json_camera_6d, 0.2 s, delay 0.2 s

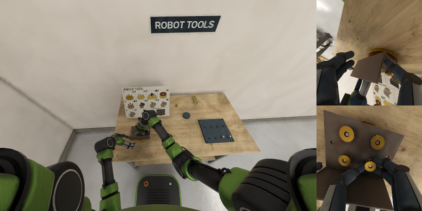R -122 228 862, 0 62 78, 91 -32 26, 15, tips 0 -16 145, 12 18 146, -12 15 146. L -209 272 805, 61 35 72, -58 -42 70, 69, tips 0 44 145, 12 -42 146, -12 -42 147. Base. Head 0 52. Camera 887, 0 -62 -78
{"right": {"position": [-0.122, 0.228, 0.862], "rotation": [-0.415, -0.711, 0.567, 0.910, -0.325, 0.258], "gripper": 0.015, "thumb": [0.000, -0.016, 0.145], "index": [0.012, 0.018, 0.146], "middle": [-0.012, 0.015, 0.146]}, "left": {"position": [-0.209, 0.272, 0.805], "rotation": [-0.538, 0.841, 0.051, -0.584, -0.416, 0.697], "gripper": 0.069, "thumb": [0.000, 0.044, 0.145], "index": [0.012, -0.042, 0.146], "middle": [-0.012, -0.042, 0.147]}, "base": [0.000, 0.000, 0.000], "head": [0.001, 0.901]}

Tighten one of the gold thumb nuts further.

{"right": {"position": [-0.122, 0.226, 0.862], "rotation": [-0.192, -0.771, 0.607, 0.981, -0.153, 0.117], "gripper": 0.000, "thumb": [0.000, 0.009, 0.132], "index": [0.012, -0.003, 0.137], "middle": [-0.012, -0.005, 0.137]}, "left": {"position": [-0.209, 0.272, 0.805], "rotation": [-0.538, 0.841, 0.051, -0.584, -0.416, 0.697], "gripper": 0.069, "thumb": [0.000, 0.043, 0.146], "index": [0.012, -0.043, 0.147], "middle": [-0.012, -0.043, 0.147]}, "base": [0.000, 0.000, 0.000], "head": [-0.001, 0.901]}
